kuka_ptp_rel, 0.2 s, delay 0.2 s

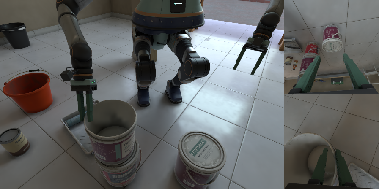R joints 23 60 -45 88 45 -45 -124, 505 -415 404, 52 -4 -85, -40 -90 -20, 21. L joints 86 84 -128 121 72 -16 -10, 367 265 470, 42 -48 -77, 75 66 0, 60. Torso joints 6. Camera 916 -275 819, -77 11 -62, 14 99 0

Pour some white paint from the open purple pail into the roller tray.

R: PTP_REL {A1 0.01, A2 0.18, A3 -0.27, A4 0.15, A5 -0.28, A6 0.25, A7 -0.69}
R: GRIP(51.8)
L: PTP_REL {A1 -0.01, A2 -0.04, A3 0.01, A4 -0.01, A5 -0.05, A6 -0.02, A7 0.07}
